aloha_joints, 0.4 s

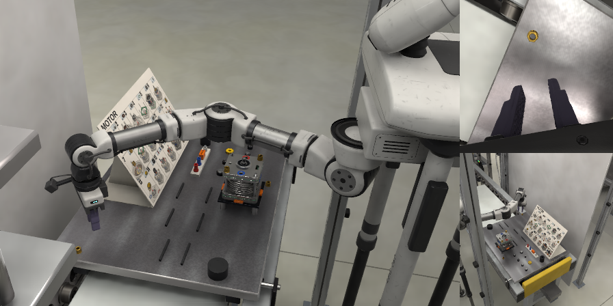R joints 28 94 -92 64 -85 90 2, 883 51 95, -1 0 -100, 57 -82 -1, 29. Torso joints 684. Base. Camera 451 971 965, 7 -83 -56, -99 -11 3
[0.484, 1.633, -1.614, 1.124, -1.488, 1.563, 0.031, 0.27, 0.684, 0.000, 0.000, 0.000]

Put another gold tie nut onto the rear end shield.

[0.283, 1.569, -1.641, 0.791, -1.523, 1.520, -0.421, 0.27, 0.684, 0.000, 0.000, 0.000]
